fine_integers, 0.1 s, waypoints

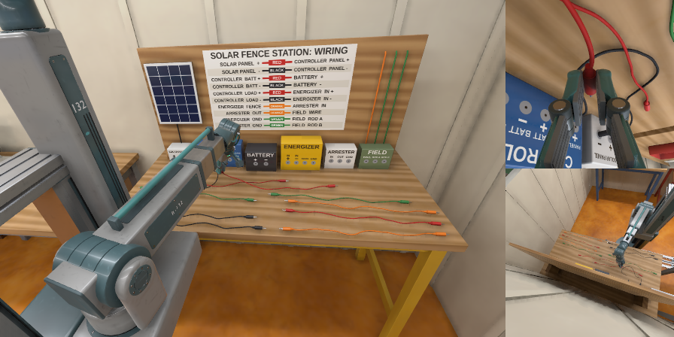R 119 622 84, -31 21 -93, -56 -83 0, 11. Base. Camera 401 -263 673, -13 83 -54, 99 12 -5
11935,62236,8448,-28536,8685,5449,1148,0,0,0

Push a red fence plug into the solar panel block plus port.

656,63908,8448,-26118,13126,5119,0,-1,0,0
